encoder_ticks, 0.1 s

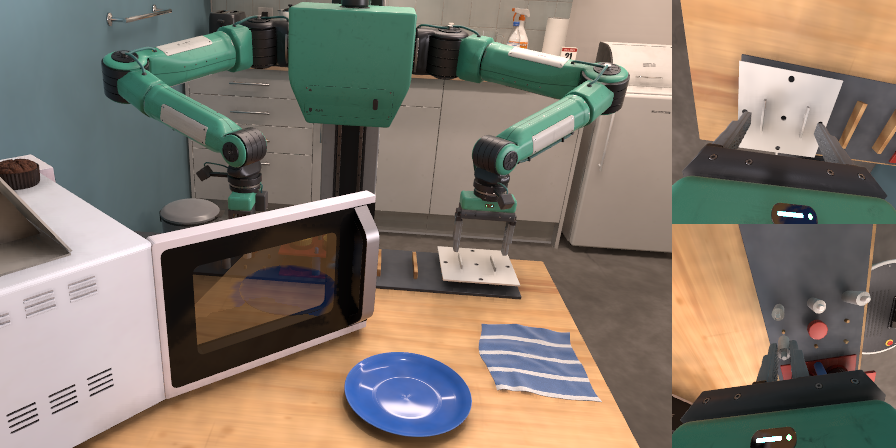R joints 82 39 -100 100 -99 76 -28, 575 -177 75, 0 1 -100, -100 -1 0, 17. L joints 82 61 -101 111 -101 74 -128, 520 327 76, 1 -1 -100, 1 -100 1, 94. Torso joints 603. Base. Camera 1708 94 634, -91 -6 -41, -9 100 4
2979,2495,914,3188,923,2917,1731,17,2980,2746,897,3307,903,2887,588,94,603,0,0,2048

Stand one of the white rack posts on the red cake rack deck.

3016,2459,932,3192,958,2955,1761,0,2980,2746,897,3307,903,2888,588,94,603,0,0,2048
